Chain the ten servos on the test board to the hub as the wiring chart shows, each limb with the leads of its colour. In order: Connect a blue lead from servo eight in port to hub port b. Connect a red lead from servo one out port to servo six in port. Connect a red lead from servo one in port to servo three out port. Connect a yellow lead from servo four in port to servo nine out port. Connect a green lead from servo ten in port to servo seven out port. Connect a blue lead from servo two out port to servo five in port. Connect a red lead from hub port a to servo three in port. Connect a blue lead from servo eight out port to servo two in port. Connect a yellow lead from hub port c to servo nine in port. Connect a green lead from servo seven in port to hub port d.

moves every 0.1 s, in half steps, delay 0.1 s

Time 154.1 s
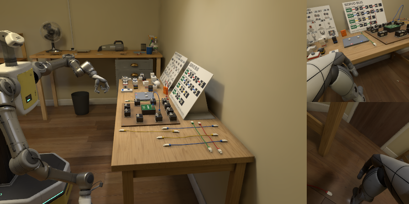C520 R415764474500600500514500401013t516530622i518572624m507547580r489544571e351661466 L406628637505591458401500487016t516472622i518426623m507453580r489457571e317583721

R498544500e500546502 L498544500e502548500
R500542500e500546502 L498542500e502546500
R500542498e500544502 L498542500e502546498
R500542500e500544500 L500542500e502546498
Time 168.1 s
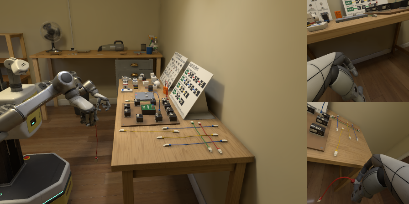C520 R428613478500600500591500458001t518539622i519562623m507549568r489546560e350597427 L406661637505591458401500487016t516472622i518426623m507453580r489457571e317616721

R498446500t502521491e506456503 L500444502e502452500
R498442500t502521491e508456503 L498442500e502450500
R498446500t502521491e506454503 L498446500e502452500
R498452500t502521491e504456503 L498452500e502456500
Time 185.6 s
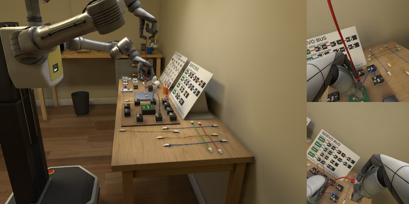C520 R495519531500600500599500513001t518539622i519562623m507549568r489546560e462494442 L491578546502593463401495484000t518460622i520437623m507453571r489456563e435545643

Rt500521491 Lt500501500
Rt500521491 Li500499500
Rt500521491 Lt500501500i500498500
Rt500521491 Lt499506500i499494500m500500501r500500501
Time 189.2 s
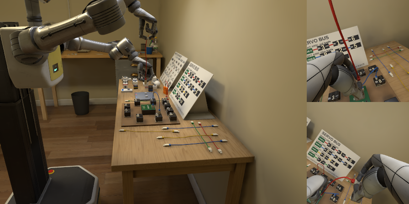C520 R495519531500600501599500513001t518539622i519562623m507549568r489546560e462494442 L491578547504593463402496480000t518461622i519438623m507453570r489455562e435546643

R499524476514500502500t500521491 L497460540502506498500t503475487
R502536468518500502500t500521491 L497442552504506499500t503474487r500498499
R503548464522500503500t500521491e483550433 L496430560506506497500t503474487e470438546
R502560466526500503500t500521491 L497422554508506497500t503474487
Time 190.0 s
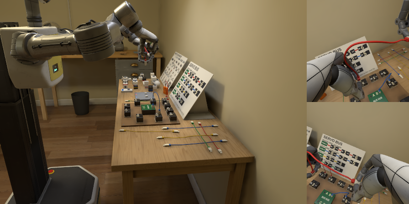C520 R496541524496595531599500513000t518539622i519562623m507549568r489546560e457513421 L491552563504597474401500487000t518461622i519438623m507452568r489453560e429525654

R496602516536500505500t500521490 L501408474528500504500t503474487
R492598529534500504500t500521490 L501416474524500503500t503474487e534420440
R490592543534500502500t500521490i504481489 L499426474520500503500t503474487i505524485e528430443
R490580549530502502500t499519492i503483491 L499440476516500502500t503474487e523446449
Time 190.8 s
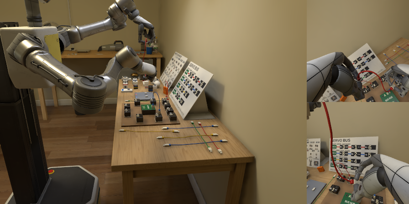C520 R494573538491575565599501513001t518539622i523562623m507549568r489546560e450555417 L492527555500600500401500487000t518461622i519438623m507452568r489453560e440499635

R497502506502502500500i498501500 Lt503474487
R498498500500502500500i499500500 L498498502t503474487
R497496494494500499500t500500499 Lt503474487
R496492485484500498500t500497500i500502500 Lt503474487
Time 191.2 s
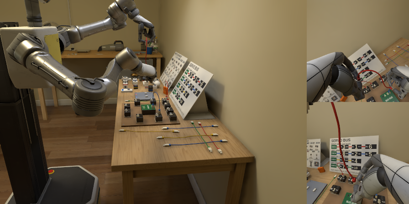C520 R494573538491576565599500513004t517537622i519564624m507549568r489546560e450556418 L492526554500600500401500487000t518461622i519438623m507452568r489453560e440498634

R495488479476500497500t499493500i499507499m500499503r500499503 Lt503474487
R495486477472500494500t499491500i499510499m500498507r500499506e520440503 Lt503474487
R493488477470498496500t499494500i499507500m500498508r500499507e520438503 Lt503474487
R495488479474498497500m499499507r500499506e517452508 Lt503474487
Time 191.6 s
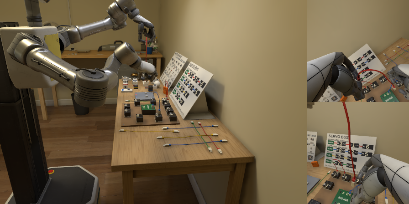C520 R494572533494585553599500512014t516529622i518572623m507547573r489545564e452549418 L492526554500600500401500487000t518461622i519438623m507452568r489453560e440498634

R496490485480500497500m499500505r500499505 Lt503474487
R497492492488500498500r500499503 Lt503474487
Rr500499502 Lt503474487
Rm500500501 Lt503474487
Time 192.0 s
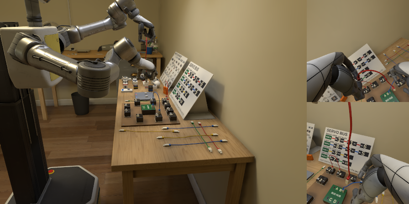C520 R493571530495590542599500513016t516528622i517574623m506547579r489544570e454542418 L492526554500600500401500487000t518461622i519438623m507452568r489453560e440498634

Lt503474487
Lt503474487
Lt503474487
Lt503474487
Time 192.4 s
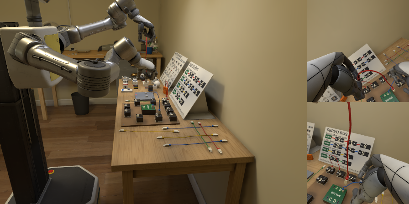C520 R493571530494591542599500513016t516528622i517574623m506546580r489543571e454542418 L492526554500600500401500487000t518461622i519438623m507452568r489453560e440498634

Lt503474487
Lt503474487
Lt503474487
Lt503474487
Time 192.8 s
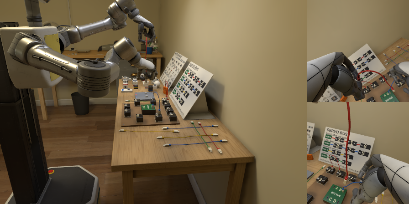C520 R493571530494590542599500513016t516528622i517574623m506546580r489543571e454542418 L492526554500600500401500487000t518461622i519438623m507452568r489453560e440498634

Lt503474487
Lt503474487
Lt503474487
Lt503474487
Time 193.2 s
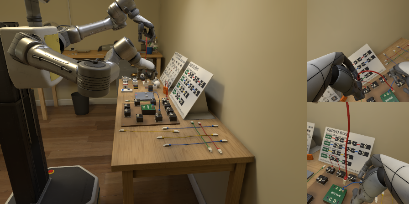C520 R493571530494590542599500513016t516528622i517574623m506546580r489543571e454542418 L492526554500600500401500487000t518461622i519438623m507452568r489453560e440498634

Lt503474487
Lt503474487
Lt503474487
Lt503474487
Lt503474487
Lt503474487
R498500502500502500500 Lt503474487
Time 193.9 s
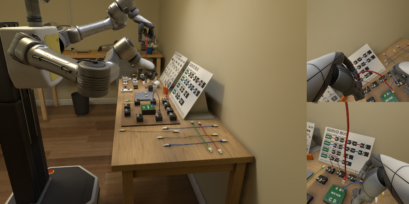C520 R493571530494590542599500513016t516528622i517574623m506546580r489543571e454542418 L492526554500600500401500487000t518461622i519438623m507452568r489453560e440498634

R497502508504504501500 Lt503474487
R494506515508508503500 Lt503474487i505523486
R493510525510510503500 Lt503474487
R494512531510512503500 Lt503474487
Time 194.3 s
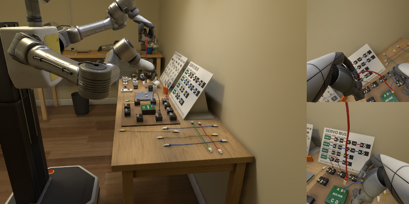C520 R493572532495589546600501509016t516528622i517574623m506546580r489543571e455543420 L492526554500600500401500487000t518461622i519438623m507452568r489453560e440498634

R493512535508510501500 Lt503474487
R494508533506506501500 Lt503474487
R495504526 Lt503474487
R498500516 Lt503474487
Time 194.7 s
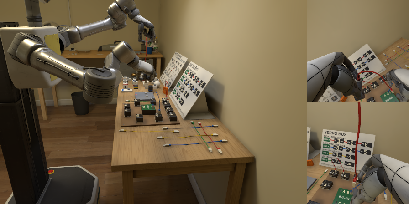C520 R492574539496586550600502503016t516528622i517574623m506546580r489543571e457549425 L492526554500600500401500487000t518461622i519438623m507452568r489453560e440498634

Lt503474487
R498498502 Lt503474487
Lt503474487
Lt503474487
Rt500502500i500498500 Lt503474487
Rt501505500i501496500 Lt503474487
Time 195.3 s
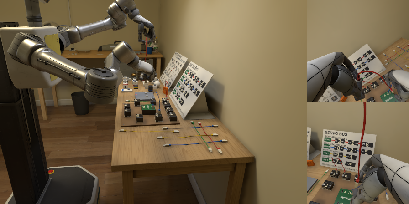C520 R492574540496586550600502503016t516528622i517574623m506546580r489543571e457550427 L492526554500600500401500487000t518461622i519438623m507452568r489453560e440498634

Ri501495500 Lt503474487
Rt501505500i501495500 Lt503474487
Rt501505500i500495500 Lt503474487
Rt501505500i500495500 Lt503474487
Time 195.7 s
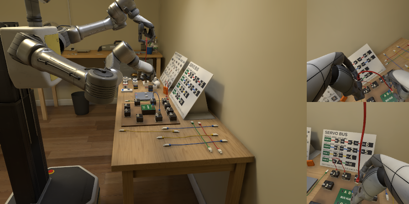C520 R492574540496586550600502503008t517534622i519568624m506546580r489543571e457550427 L492526554500600500401500487000t518461622i519438623m507452568r489453560e440498634

Rt501505500i500495500 Lt503474487
Rt501505500i501495500 Lt503474487
Rt500501500i500499500 Lt503474487
Rt501510496i502489494m500501499r500500499 Lt503474487
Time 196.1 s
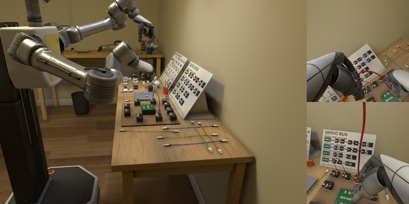C520 R492574540496586550600502503001t518538623i519565625m506546580r489543571e457550427 L492526554500600500401500487000t518461622i519438623m507452568r489453560e440498634

Rt502520491i504480488m500500497r500500497 Lt503474487
Rt503526487i505475484m500500496 Lt503474487
Rt503526487m500500497r500500497 Lt503474487
Rt503526487m500500497r500500497 Lt503474487
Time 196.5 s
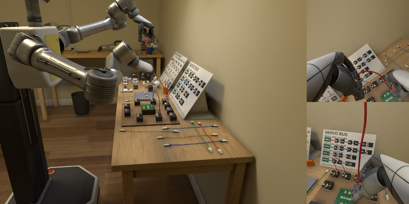C520 R492574540496586550600502503000t518539622i519563623m507547576r489543568e457550427 L492526554500600500401500487000t518461622i519438623m507452568r489453560e440498634

Rt503526487m500500497r500500497 Lt503474486
Rt503526487m500500497r500501497 Lt503474486
Rt503526487m500500497r500501497 Lt503474486
R498498502t503526487m500500497r500501497 L497500504t503474487
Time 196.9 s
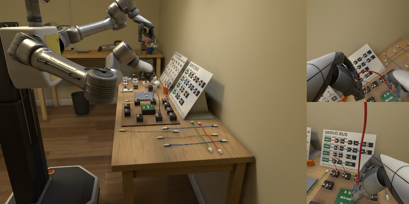C520 R492574540496586550600502503000t518540622i519563623m507547572r489544564e457550427 L492526554500600500401500487000t518461622i519438623m507452568r489453560e440498634

R501500508t503526487m500500497r500501497 L500504512498500500500t503474487
R504500519498500500500t503526487m500501498r500501498 L505512525496500499500t503474486
R506502533496498499500t503526487m500501498r500501499 L512526548492498499500t503474486
R510504548496498499500t503526487m500501499r500502499e522496547 L519538569488498498500t503474486
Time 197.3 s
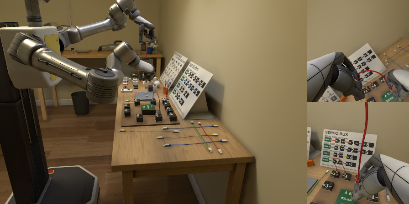C520 R493575543496587550600502504000t518540622i519563623m507548569r489545561e458551429 L493528557500600498401500487000t518461622i519438623m507452568r489453560e439499636

R513506558496498499500t503526487m500501499 L523548588482498498500t503474486
R514506564494498499500t503526487 L526554596480498497500t503474486
R516506567t503526487 L526556598480498495500t503474486
R516506567494498497500t503526487 L528556596482498496500t503474486
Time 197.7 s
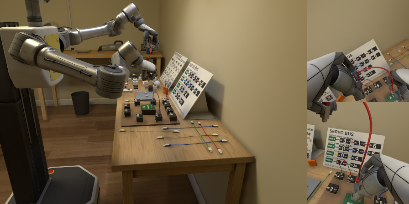C520 R496576554495588546600503505000t518540622i519563623m507549568r489547560e463550440 L499538575501599486401499485000t518461622i519438623m507452568r489453560e430510651

R516506565t503526487 L528556594482496498500t503474486
R516504563496498497500t503526487e515492569 L528556594482496498500t503474486e437540550
R516506563496498499500t503526487e515486571 L528556594482498498500t503474486
R514506562494498499500t503526487 L526554594482498496500t503474486
